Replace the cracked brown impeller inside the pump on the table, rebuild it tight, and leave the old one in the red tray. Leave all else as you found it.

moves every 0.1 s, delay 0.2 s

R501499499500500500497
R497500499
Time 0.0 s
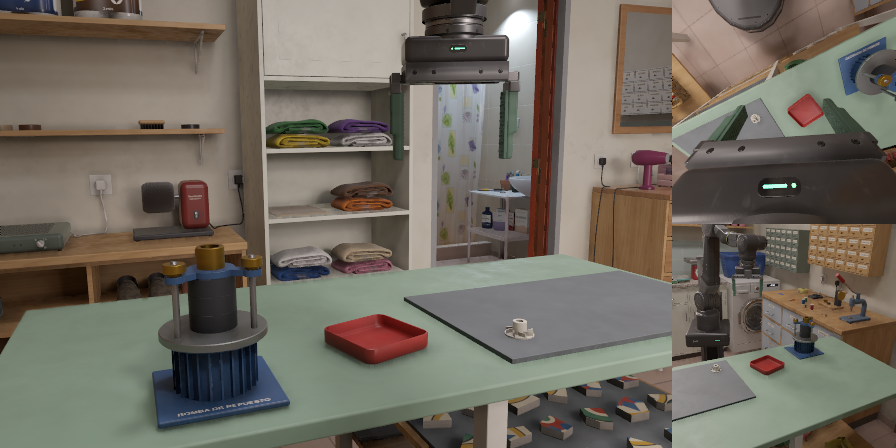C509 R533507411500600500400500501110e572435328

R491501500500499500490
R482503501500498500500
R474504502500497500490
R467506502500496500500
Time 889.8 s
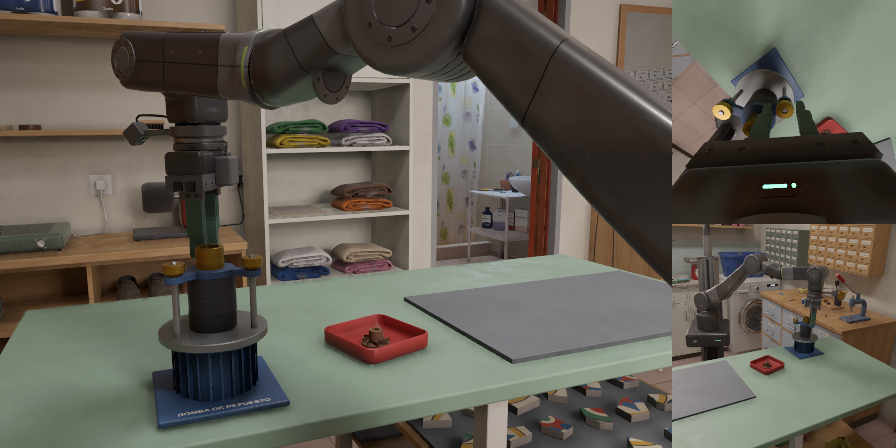C509 R458538429500600500501500600033e519477359

R501499499500453500500
R501499499500453500500
R501499499500453500500
R501499499500453500500
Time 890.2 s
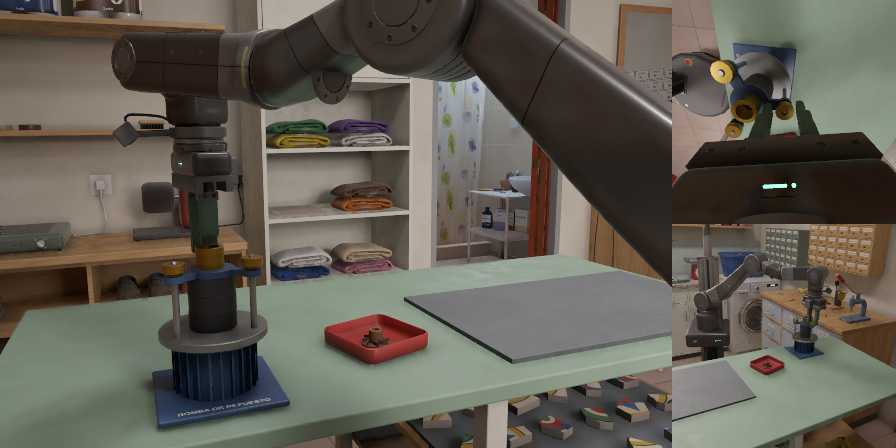C509 R458538429500600500435500576033e519477359

R501499499500453500500
R501499499500454500500
R501499499500454500500
R501498498500453500500
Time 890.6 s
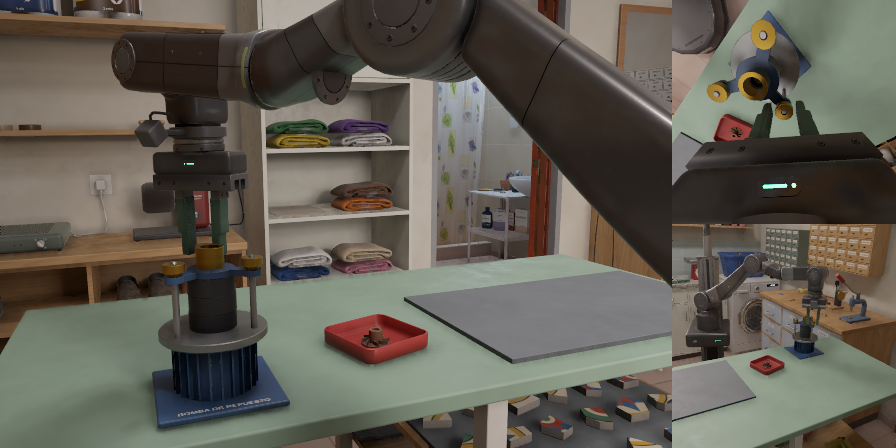C509 R457538429500600500401500514033e519477359

R501498498500453500500
R501499499500453500500
R501499499500456500500
R501499499500472500500
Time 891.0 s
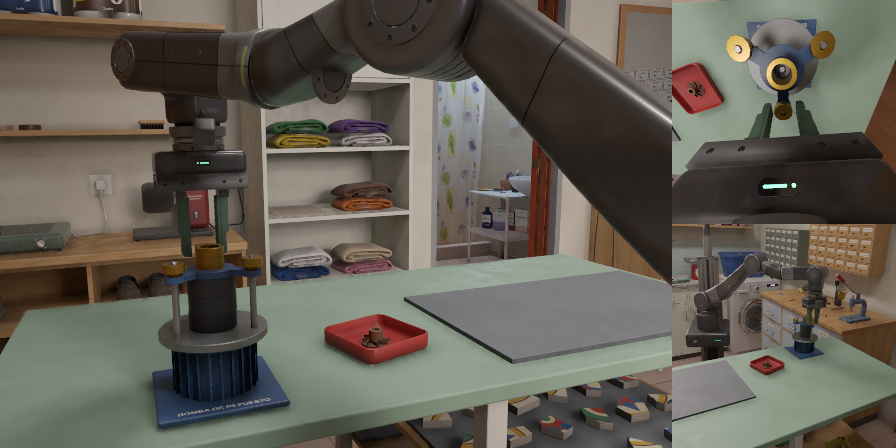C509 R457538429500600500417500445033e519477359

R501499499500490500500
hold
hold
R502498499500500500496
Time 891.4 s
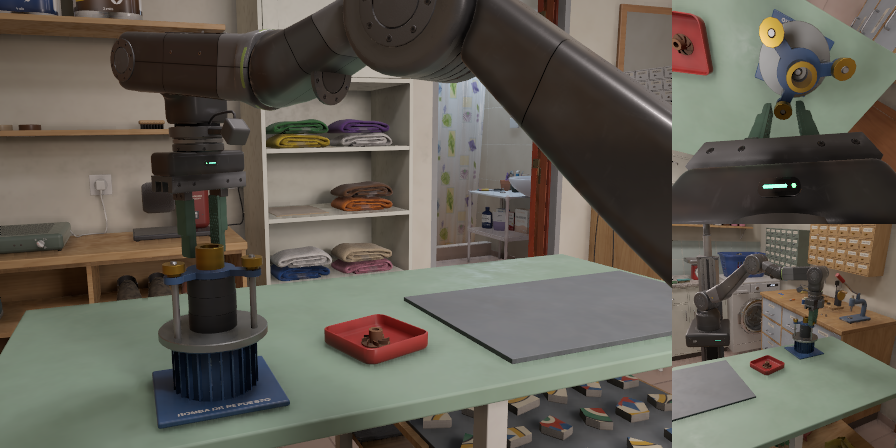C509 R457538429500600500433500426033e519477359

hold
hold
R501499499
R501499499501500500496
hold
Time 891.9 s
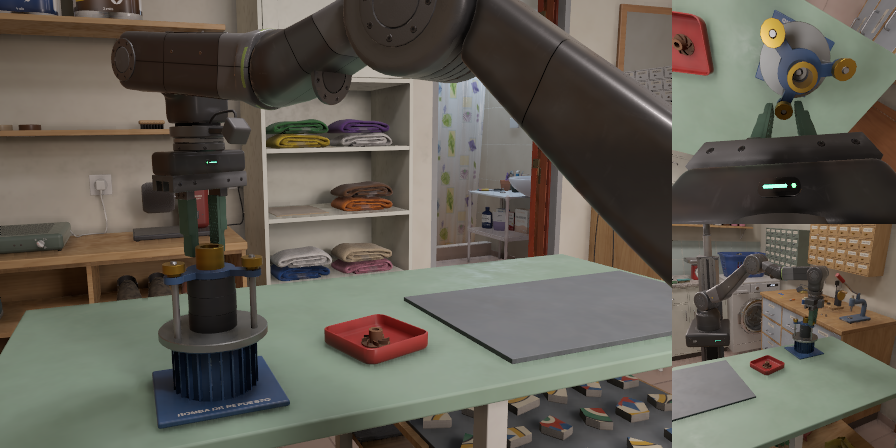C509 R457538429500600500433500426029e519477359

R501499499500500501496
hold
R501499499500500500500
hold
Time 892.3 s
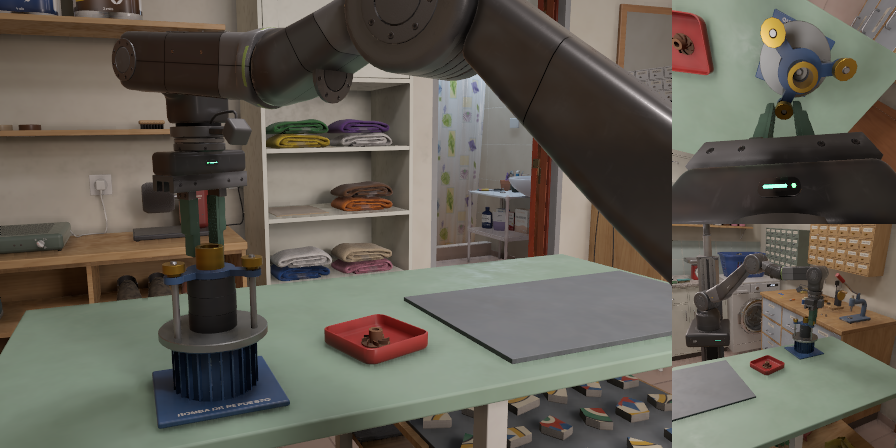C509 R457538429500600500433500426025e519477359

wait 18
R501499499500503500500
R501499499500509500500
R501499499500514500500
R501499499500515500500
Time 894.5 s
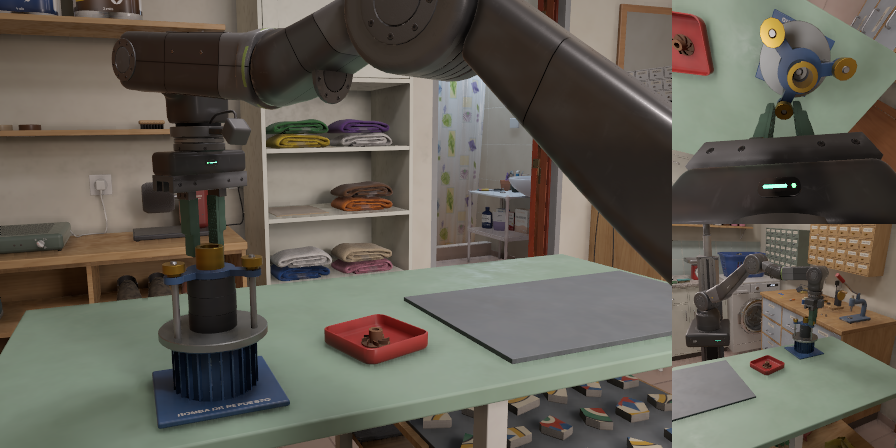C509 R457538429500600500430500428025e519477359

R501499499500515500500
R501499499500515500500
R501499499500515500500
R501499499500515500500
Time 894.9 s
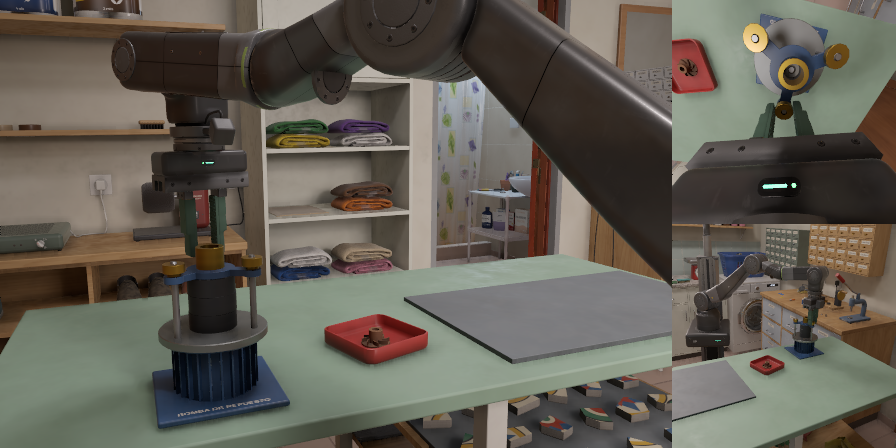C509 R457538429500600500416500446025e519477359

R501499499500515500500
R501499499501515500500
R501499499501515500500
R501499499500514500500
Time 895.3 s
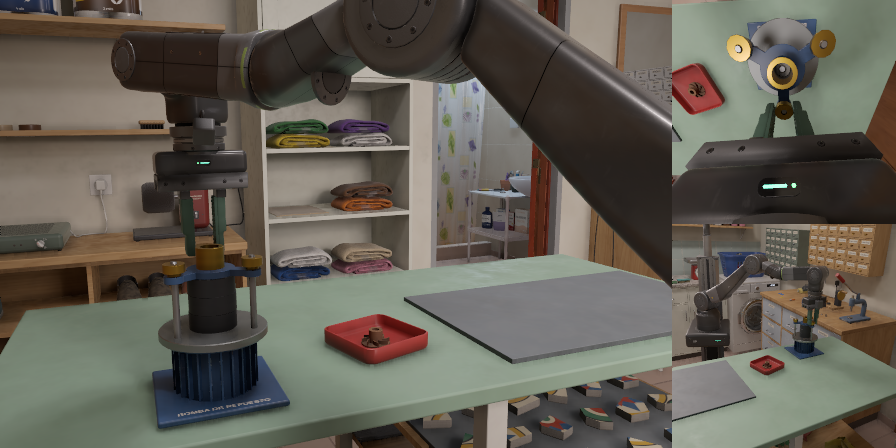C509 R457538429500600500406500467025e519477359

R501499499500514500500
R501499499500515501500
R501499499500515501500
R501499499500515500500
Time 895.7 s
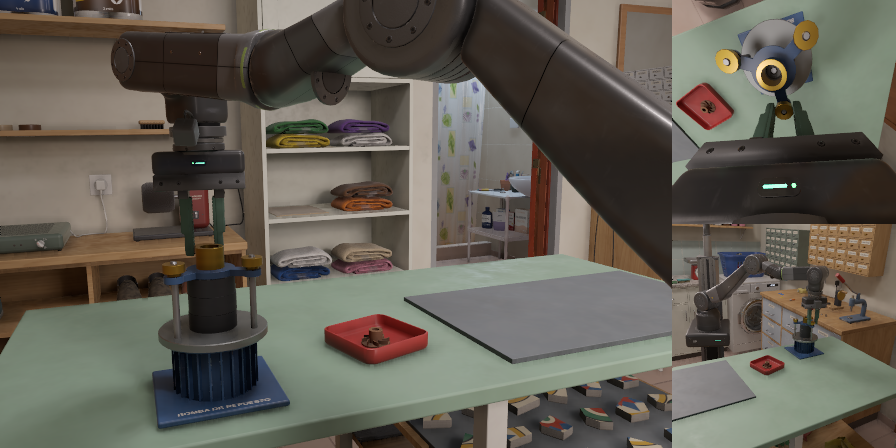C509 R457538429500600500401500489025e519477359

R501499499500515500500
R501499499500515500500
R501499499500512500500
hold
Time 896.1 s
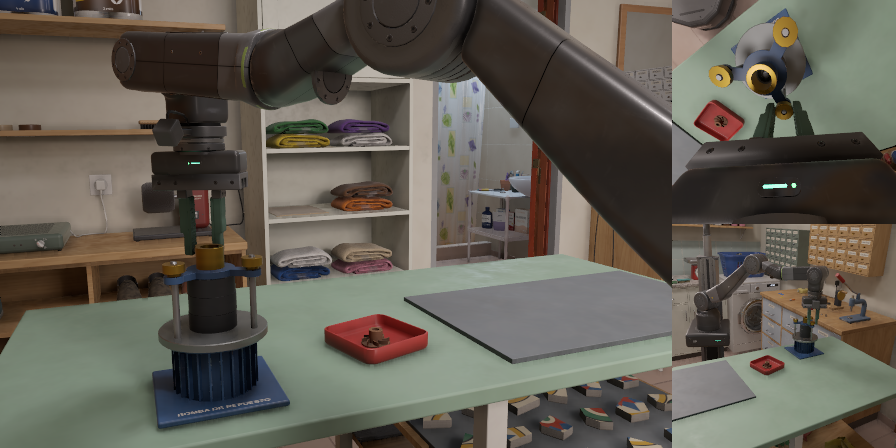C509 R457538429500600500401500513025e519477359

hold
R501499499501502500500
R501499499501512500500
R501499499500523500500
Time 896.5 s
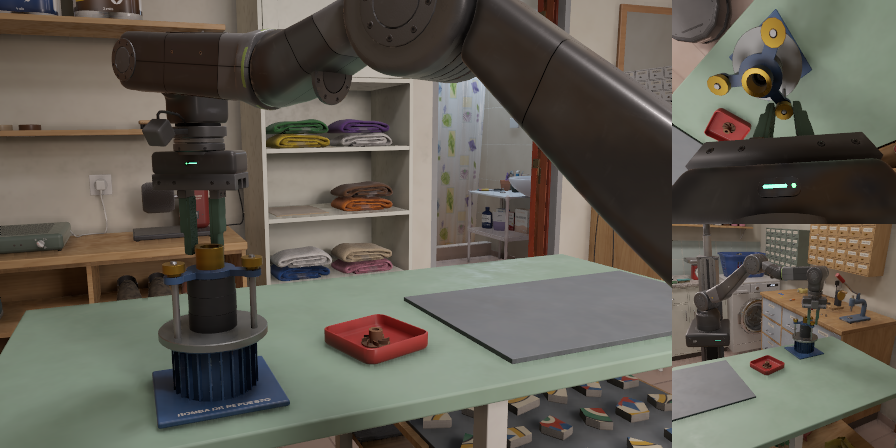C509 R457538429500600500402500521025e519477359

R501499499500529500500
R501499499500530500500
R501499499500530500500
R501499500500530500500
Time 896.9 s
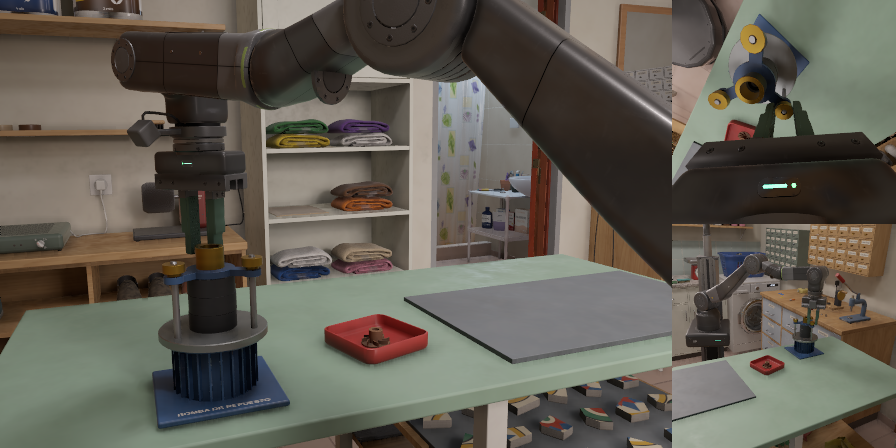C509 R457538429500600500416500554025e519477359

R501499500500530500500
R501499499500530500500
R501499499501530500500
R501499499501530500500
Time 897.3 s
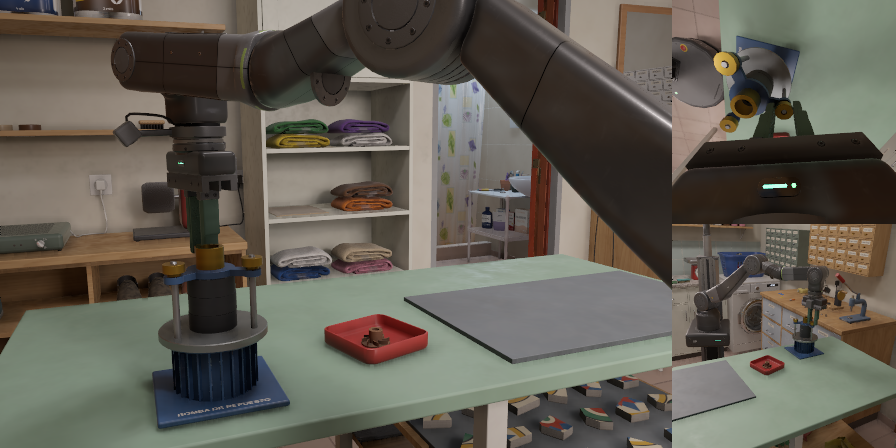C509 R457538429500600500449500586025e519478359

R501499499500530500500
R501499499500528500500
R501499499500518500500
hold
